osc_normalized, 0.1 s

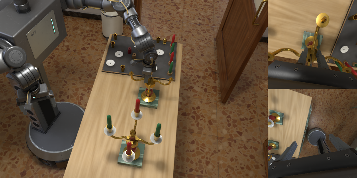R 360 -359 1240, 0 0 -100, -72 -70 0, 110. L 649 167 1020, 0 0 -100, -25 97 0, 30. Base. Camera 951 -783 2200, -23 57 -79, 91 41 4

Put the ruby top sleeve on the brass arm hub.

[0.000, 0.000, 0.000, 0.000, 0.000, 0.000, -1.00, -0.046, 0.061, 0.039, 0.000, 0.000, 0.000, 0.45, 0.000, 0.000, 0.000]
